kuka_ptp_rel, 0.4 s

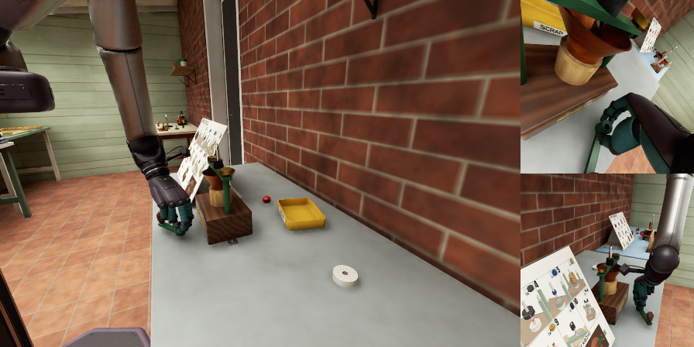R joints 61 84 26 112 43 -63 -18, 321 -255 35, -3 3 -100, 9 -100 -3, 18, tips 14 29 124, 24 62 125, 6 62 125, -10 43 56, -22 42 51. Torso joints 919. Base. Camera 93 -791 348, 67 68 -31, 71 -71 -2

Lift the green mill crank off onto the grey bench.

PTP_REL {A1 -0.22, A2 0.57, A3 -0.29, A4 -0.61, A5 -0.23, A6 0.16, A7 0.21}
GRIP(24.8)
SET_thumb({thumb_x -2.1, thumb_y -25.7, thumb_z 7.2})
SET_index({index_x 1.5, index_y 13.9, index_z 3.3})
SET_middle({middle_x 0.5, middle_y 14.6, middle_z 4.5})
